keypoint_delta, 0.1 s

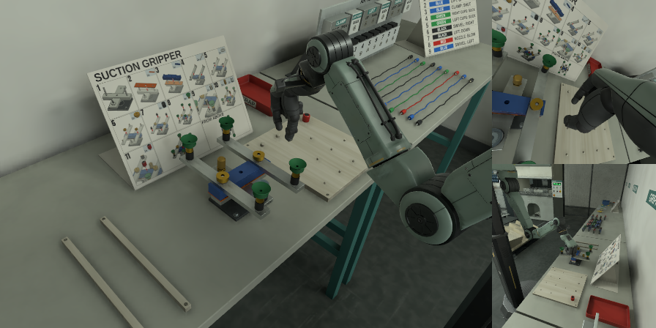R 125 523 799, 6 100 -6, -37 8 92, 18, tips 20 30 149, 20 82 150, 8 53 86, -13 49 79. Base. Camera 669, 4 62 78, 100 -6 0

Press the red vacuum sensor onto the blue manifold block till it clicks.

R522503548494502504498500506t500500500i500500500m500500502r500500501 B500500500
